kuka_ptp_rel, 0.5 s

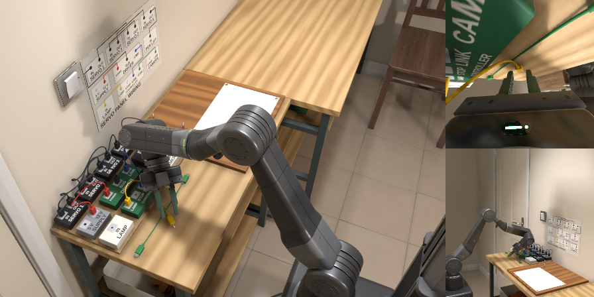R joints 5 44 65 31 107 42, 520 10 29, -49 54 -68, -74 -67 1, 27. Torso joints 251. Base. Camera 99 615 1045, 27 -63 -72, -91 -40 1

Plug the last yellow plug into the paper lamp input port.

PTP_REL {A1 -0.05, A2 0.49, A3 1.18, A4 0.70, A5 -1.27, A6 -0.10}
GRIP(0.0)
